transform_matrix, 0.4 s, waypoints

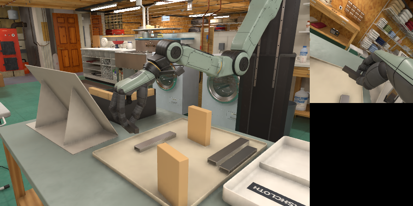R 729 -348 121, 15 -9 -98, 80 -58 17, 8, tips 19 43 149, 31 69 150, 7 71 149, -13 51 67. Base. Camera 1277 37 370, -85 -45 -28, -46 89 -2
matrix: 0.586 0.796 0.150 0.729 0.810 -0.580 -0.089 -0.348 0.016 0.173 -0.985 0.121; gripper: 0.008; thumb: 0.019 0.043 0.149; index: 0.031 0.069 0.150; middle: 0.007 0.071 0.149; ring: -0.013 0.051 0.067
base: 0.000 0.000 0.000

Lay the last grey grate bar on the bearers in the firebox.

matrix: 0.822 0.561 0.099 0.606 0.570 -0.813 -0.121 -0.429 0.012 0.156 -0.988 0.158; gripper: 0.000; thumb: 0.023 0.076 0.135; index: 0.027 0.052 0.143; middle: 0.007 0.057 0.143
